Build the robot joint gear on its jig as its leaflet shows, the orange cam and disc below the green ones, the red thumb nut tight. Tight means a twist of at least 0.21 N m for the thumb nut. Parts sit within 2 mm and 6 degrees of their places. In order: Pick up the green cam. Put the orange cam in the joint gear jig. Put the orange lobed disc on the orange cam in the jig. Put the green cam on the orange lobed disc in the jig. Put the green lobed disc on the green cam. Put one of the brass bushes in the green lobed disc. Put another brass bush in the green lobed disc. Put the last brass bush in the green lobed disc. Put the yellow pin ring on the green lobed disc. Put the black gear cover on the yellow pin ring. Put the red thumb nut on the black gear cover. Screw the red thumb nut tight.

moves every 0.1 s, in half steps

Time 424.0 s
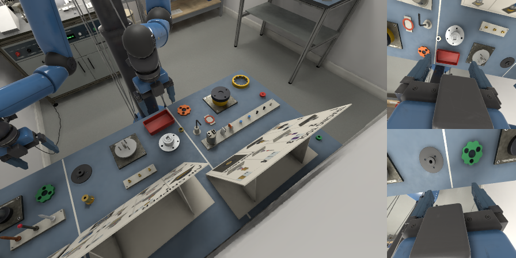C555 R354643322500600500418500442094e368600399 L462619357500600500418500442094e462584433

hold
B500502500
B500506500
B500512500
B500519500
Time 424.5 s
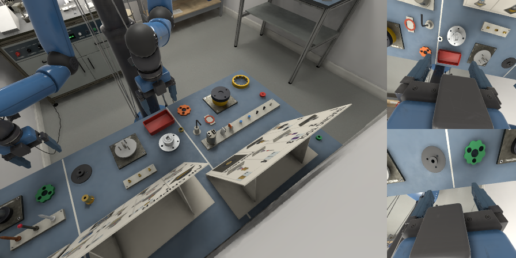C555 R357643323500600500418500442094e370600400 L464619358500600500418500442094e464584434

B500525500
B500531500
B500536500
B500541500
B500546500
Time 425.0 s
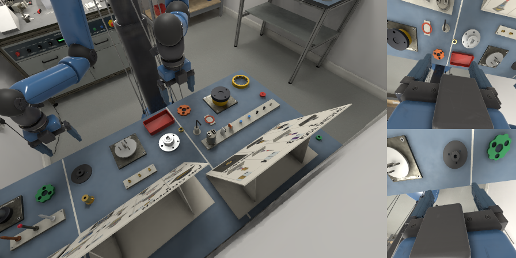C555 R373643335500600500418500442094e385600411 L481619370500600500418500442094e479584445

B500551500
B500554500
B500557500
B500561501
B500564501
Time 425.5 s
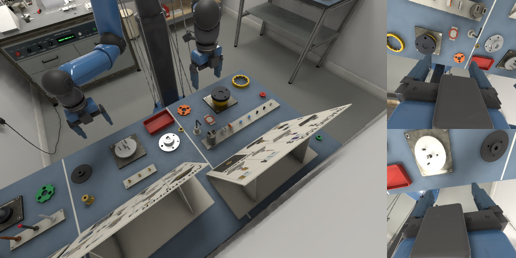C555 R400643354500600500418500442094e410600429 L507619389500600500419500442094e504584463

B500566500
B500568500
B500569500
B500569500
B500568500
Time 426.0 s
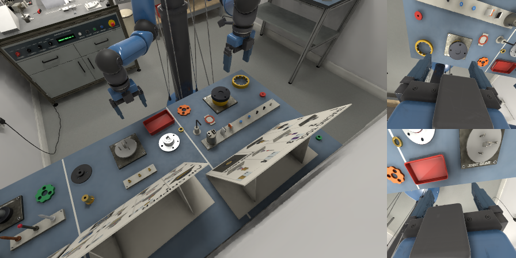C555 R431643376500600500418500442094e441600451 L539619411500600500418500442094e535584485

B500568500
B500567500
B500565500
B500563500
B500560500
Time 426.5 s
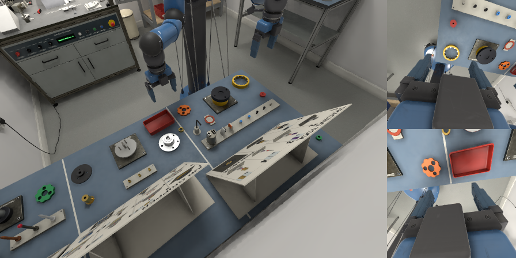C555 R461643397500600500418500442094e471600472 L569619432500600500418500442094e565584506

B500556500
B500552500
B500548501
B500544501
B500539500
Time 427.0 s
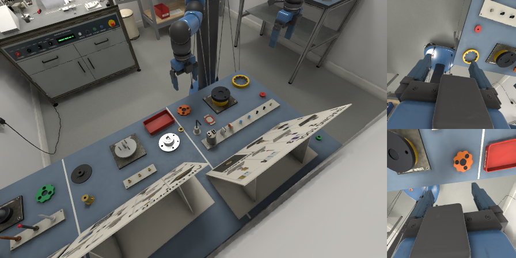C555 R484642413500600500419500442094e495600489 L591619448500600500419500442094e588584523

B500533500
B500528500
B500522500
B500516500
B500510500
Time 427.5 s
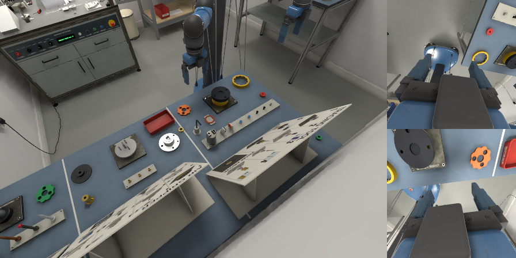C555 R494642420500600500419500442094e507600497 L602619456500600500419500442094e600584531

hold
hold
hold
hold
hold
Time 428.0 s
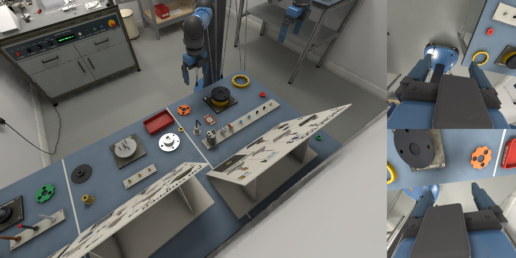C555 R494643420500600500419500442094e507600498 L601619455500600500419500442094e601584532

hold
hold
B502502497
B504505492
B507509487
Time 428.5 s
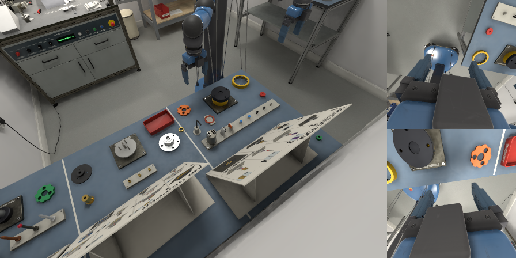C555 R493643421500600500418500443094e508600498 L601618454500600500418500443094e602584531

B511514482
R504498501 B514518477
B516521472
L504500501 B519524467
B523527462
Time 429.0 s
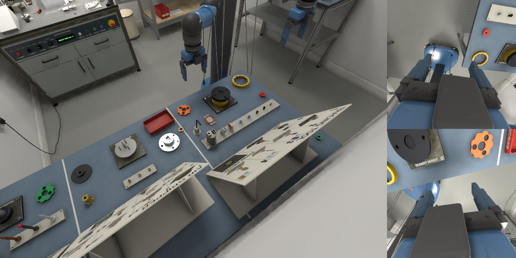C555 R492642427500600500412500452094e513600501 L603619448500600500412500452094e610584525

B525530458
B527533454
B530536450
B532538446
B534540444
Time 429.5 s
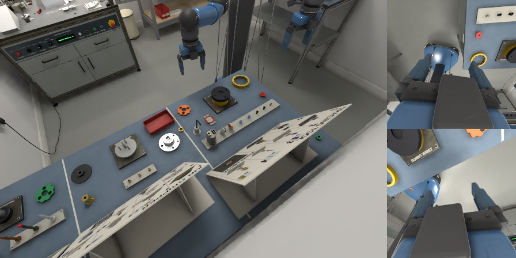C555 R489642436500600500405500470094e525600505 L603619436500600500405500470094e624584511

B536542441
B537543439
B537544437
B539545436
B539546435
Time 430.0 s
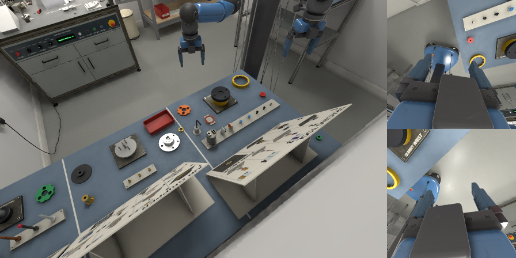C555 R489643449500600500400500494094e540600507 L599619421500600500400500494094e638584489

B540547435
B540546435
B540546435
B538545436
B538544437
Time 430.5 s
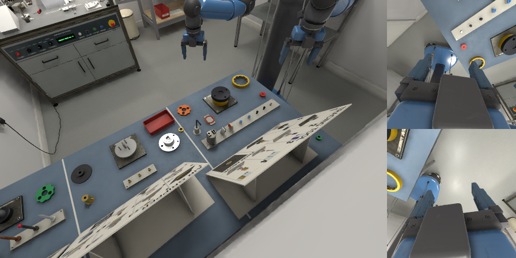C555 R493642461500600500402500519094e556600505 L593619407500600500402500519094e647584463

B537543439
B535542441
B533540444
B532538446
B530536449
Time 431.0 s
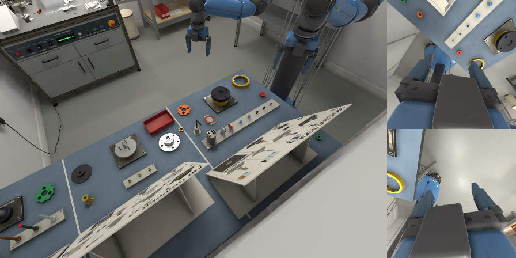C555 R498642471500600500409500540094e570600500 L583619397500600500409500540094e649584439

B528533454
B525530458
B522528462
B519524467
B517521471
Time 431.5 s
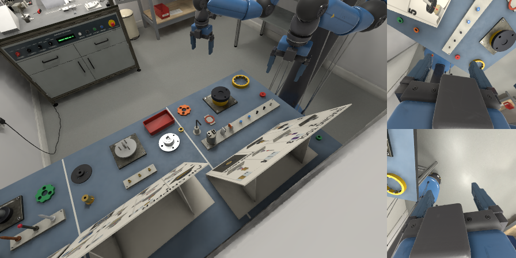C555 R503643477500600500416500554094e579600495 L576619391500600500416500553094e647584422

B514517476
B511514481
B507510487
B504506492
hold
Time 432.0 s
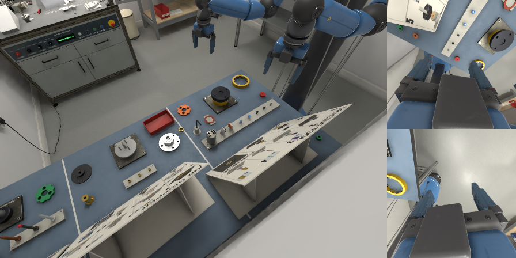C555 R505643479500600500419500558094e582600492 L573619389500600500419500558094e645584415

hold
hold
hold
hold
R500498498500500500496 L502500498500500500496
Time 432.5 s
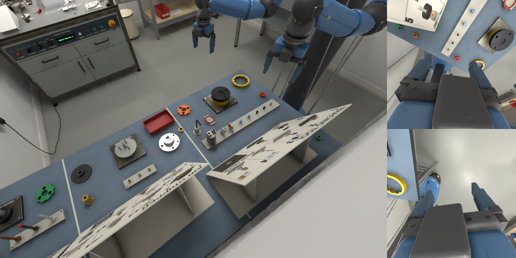C555 R505643480500600500419500558094e582600492 L573619389500600500419500558094e645584415

R505498497 L504502499
R507500495500502500491 L508502500500500500491
R512502490500504500500 L512504500500502500500
R517500485500504500496 L518506501500502500490
R524500480500504500500 L524510500500502500500
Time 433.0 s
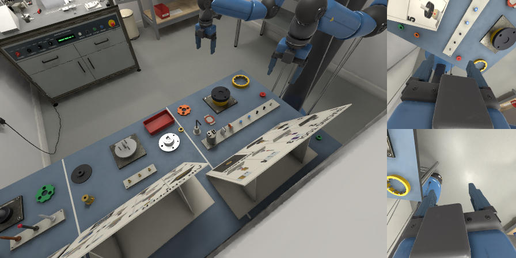C555 R508643477500600500420500560081e584600492 L576620389500600500419500559081e647585415

R531500475500506500496 L529514497500504500496
R538500470500508500500 L533516496500504500500
R539500467500510500496 L537518497500504500496
R544502461500510500500 L541520498500504500500
R548502458500510500495 L543524496500506500495
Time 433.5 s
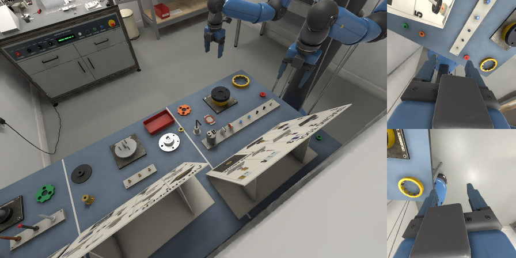C555 R519643467500600500426499567068e592603491 L587625388500600500422500562068e656591417

R551502457500512500500 L546526492500506500500
R553502455498512500496 L547526490500506500496
R558500452498512500500 L547528486500506500500
R560500450500514498496 L546530482500506498496
R560500450500514498500 L542530479500506498500
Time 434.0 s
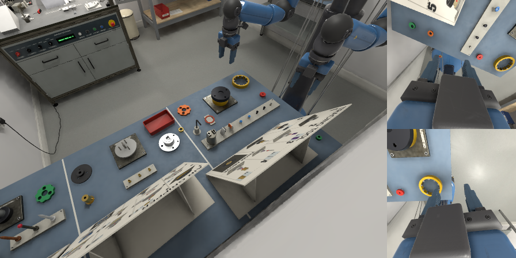C555 R533643455500600501434499575060e602604491 L598632385500600500425500567060e667597418

R561502448498514500496 L541528475500506500496
R562504449498514500500 L538530469500508500500
R562502449500514500495 L535532466500508500495
R562500449500514498500 L532530461500506500500
R561498446498514498496 L532528457500506500496
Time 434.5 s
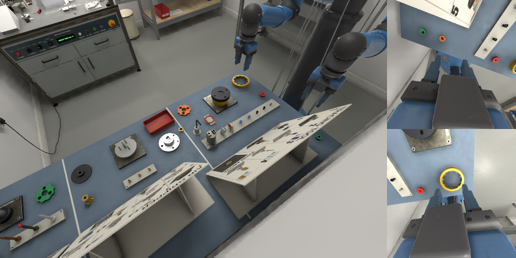C555 R552644439500600501446499584047e608605492 L609642375500600501430499572047e674600418

R561502444498514500500 L535528456498506500500
R561504444500514500496 L535528456498506500496
R563504447500514498500 L533528455500508500500
R563504447498512498497 L532528457500508500497
R561504448498512500500 L528526460500506500500
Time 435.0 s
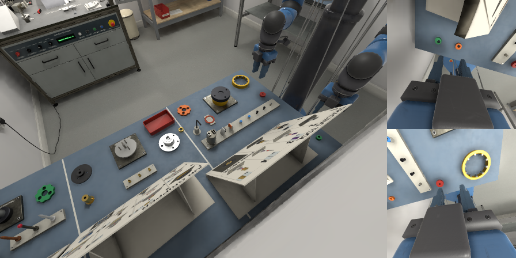C555 R569645424500600501457499590040e609605491 L619650363500600501435499576040e678600415

R556502451498512500500 L523528466498506500500
R551502455498512498500 L519530473498506500500
R547502458500512498500 L514530478500504500500
R543502463500510500500 L508528479500504500500
R541502467498508500500 L502528478500504500500
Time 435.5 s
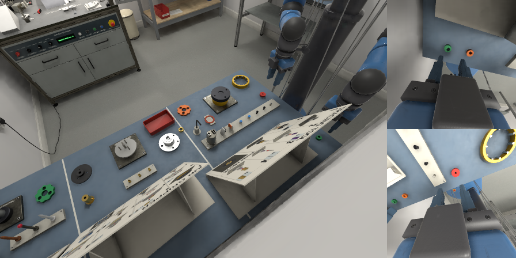C555 R583646413500600501467499595040e609604486 L623658355500600501439500579040e679600412

R536502470498508500500 L498528479500504500500
R531502475500508498500 L493526482498504500500
R526500478500506498500 L493520484
R520500481 L492514488500502502500
R512500488500502500500 L495510493
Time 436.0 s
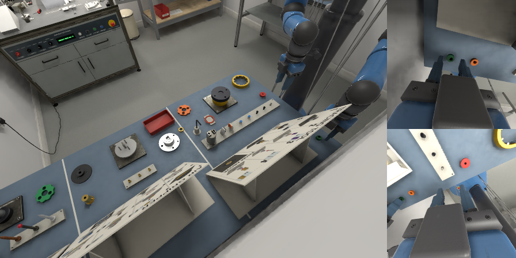C555 R590646406500600501472499596040e609604482 L621664351500600501441499581040e676598409

R509498494 L497506495500502500500
R504498499498502500500 L500502498
R500500500
hold
hold
L500502500500500500497
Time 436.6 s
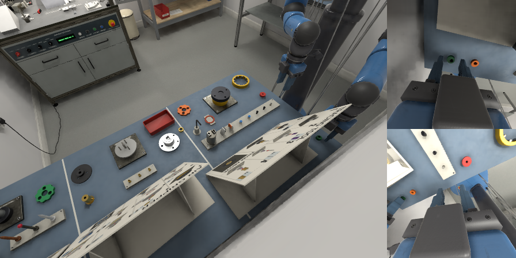C555 R591646406500600500474500596040e609604482 L621665350500600501442500582040e675597408

L500504500500500500496
L500508500
L500510500
L500512500
L500514500498500500496
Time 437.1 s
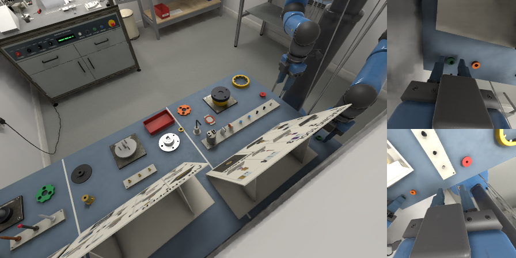C555 R591646406500600500474500596040e609604482 L621667350500600501442500582036e675597407

L500514500
L500514500
L500512500
L500510500500502500500
L500508500
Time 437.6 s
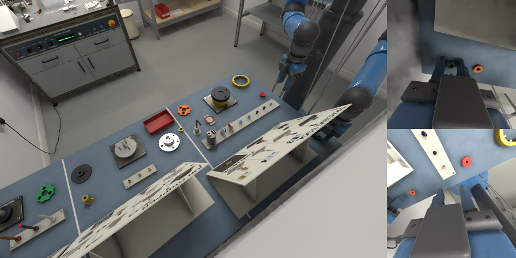C555 R591646406500600500474500596040e609604482 L621671350500600500443500582032e674597407

L500504498
L500502498
hold
hold
L500498500500500502468
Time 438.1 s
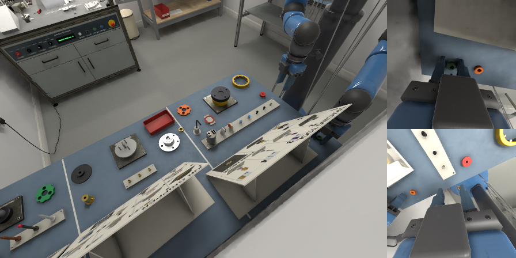C555 R591646406500600500474500596040e609604482 L621672350500600500443500582032e674597407

hold
L500500502
hold
hold
hold
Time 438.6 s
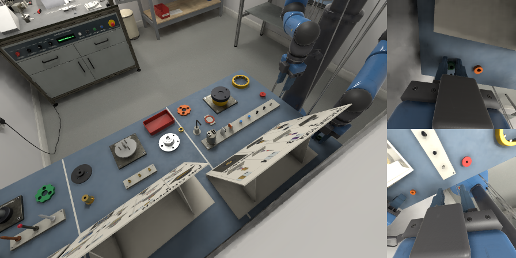C555 R591646406500600500474500596040e609604482 L620672350500600500443500582021e675597407

hold
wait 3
L502496500
L502490500
L502482502
L503474505
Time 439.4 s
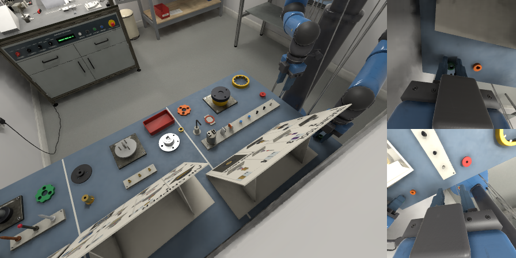C555 R591646406500600500474500596040e609604482 L621669350500600500443500582021e675597408

L507466507
L509462508
L510460512500498498500
L513462517
L518462522500496500500
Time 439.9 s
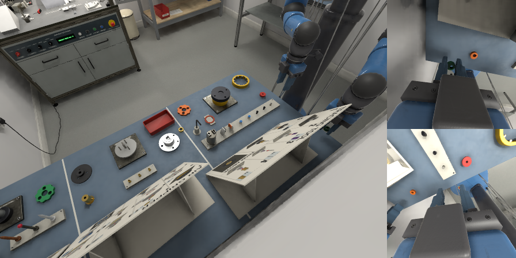C555 R591646406500600500474500596040e609604482 L624658354500600499442500581021e678599411

L525464527500490500500
L534464537500486498500
L540466546502482498500
R503500496 L543468551502478500500
R505500493 L545472553500474500500
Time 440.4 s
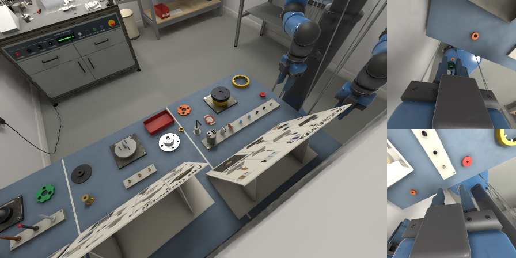C555 R591646405500600500474500596040e609604481 L634649365500600500429500570021e688603421

R510500488 L543478553500472500500
R513500484 L539484552502470498500
R516502479 L537488552502470498500
R517504473 L535488551500470500500
R520504469 L534488549500470500500
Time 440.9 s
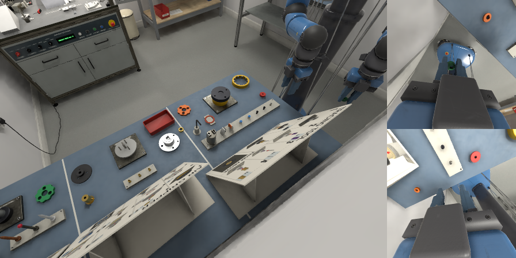C555 R595647399500600500474500596040e609603477 L645644380500600499412500547021e699605433

R522504468 L534490547502470500500
R525508464 L532494547502470500500
R527512462500500500497 L528496544500472498500
R527514462 L527496540500474498500
R526514460 L526496535500476500500
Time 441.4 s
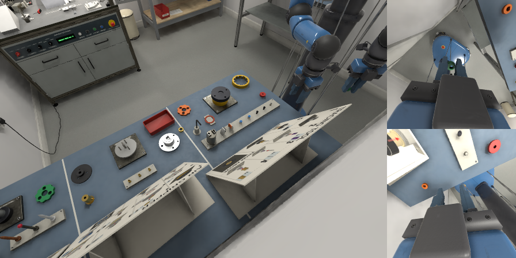C555 R603650389500600501474499596040e610600469 L653643392501600500402501521021e710604443

R524516460 L521498530500480500500
R526518460 L516500525502484500500
R524520460 L511500518502490500500
R522520459 L506500511500494500500
R522522459
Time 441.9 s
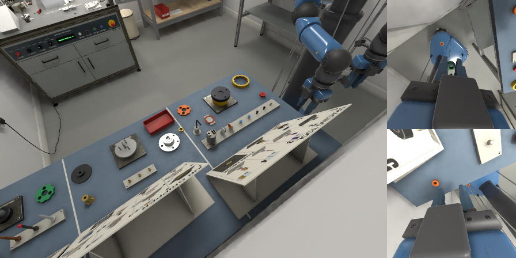C555 R609656377500600501474499596037e611596458 L657643397501600500400500510021e715603447

R520526459498502500500
R516528458
R514528460
R510528469
R506528479
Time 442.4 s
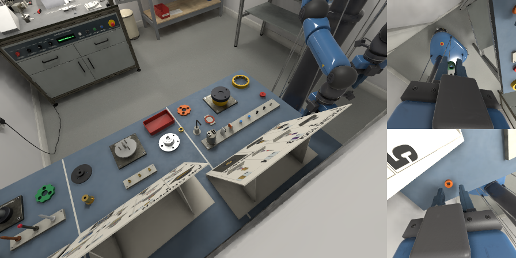C555 R613664367500600500475500597037e613590446 L657643397501600500400500510021e716603447

R504528489
R503528494
R500524498
R500520500
R498514500
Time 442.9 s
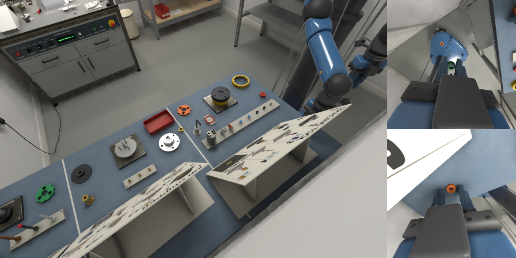C555 R613671366500600500474500597037e613586442 L657643397501600500400500510021e716603447

R498508500
R500504500
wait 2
R500500500500500500495
hold
R500500500
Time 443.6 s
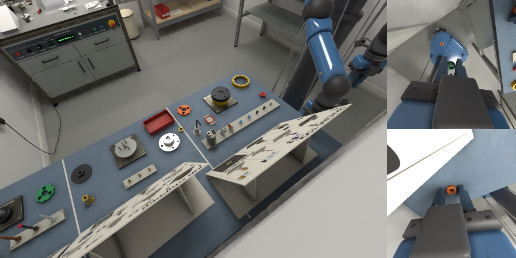C555 R613672366500600500474500597035e613586441 L657643397501600500400500510021e716603447

hold
hold
R500502500
R500502500500500500468
hold
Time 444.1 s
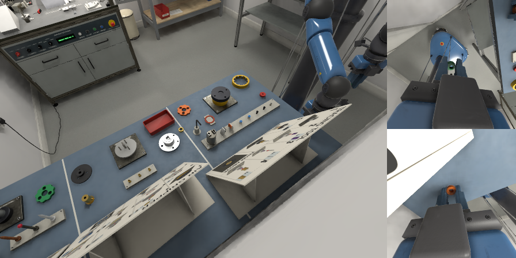C555 R613672366500600500474500597021e613586441 L657643397501600500400500510021e716603447

hold
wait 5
R500498500
R500496502
R500494502
R502492500
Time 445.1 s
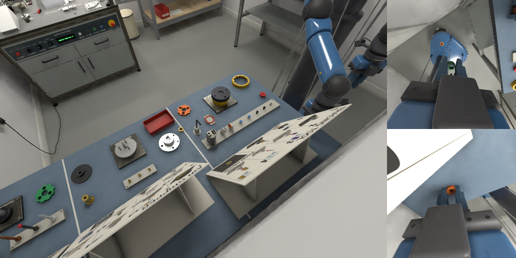C555 R613672366500600500474500597021e613586442 L657643397501600500400500510021e716603447

R502486500
R502484502500498500500
R501482504500496500500
R501478504502494500500
R501478506502490500500
